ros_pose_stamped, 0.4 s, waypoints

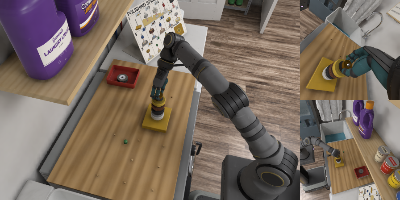R 484 -223 185, 0 0 -100, 35 94 0, 25, tips 13 20 104, 20 57 105, 6 58 105. Base. Camera 391 407 902, 13 -63 -76, -97 -23 3
pose: {position: {x: 0.4837, y: -0.2225, z: 0.1855}, orientation: {x: -0.179, y: -0.984, z: -0.001, w: 0.001}}
gripper: {position: 0.0248}
thumb: {thumb_x: 0.0132, thumb_y: 0.0200, thumb_z: 0.1043}
index: {index_x: 0.0204, index_y: 0.0572, index_z: 0.1048}
middle: {middle_x: 0.0055, middle_y: 0.0576, middle_z: 0.1049}
base: {forward: 0.0000, left: 0.0000, turn_left: 0.000}

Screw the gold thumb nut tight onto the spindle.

pose: {position: {x: 0.4834, y: -0.2217, z: 0.1851}, orientation: {x: -0.557, y: -0.831, z: -0.001, w: 0.001}}
gripper: {position: 0.0099}
thumb: {thumb_x: 0.0150, thumb_y: 0.0356, thumb_z: 0.1002}
index: {index_x: 0.0191, index_y: 0.0505, index_z: 0.1035}
middle: {middle_x: 0.0046, middle_y: 0.0510, middle_z: 0.1020}
base: {forward: -0.0001, left: 0.0003, turn_left: 0.000}
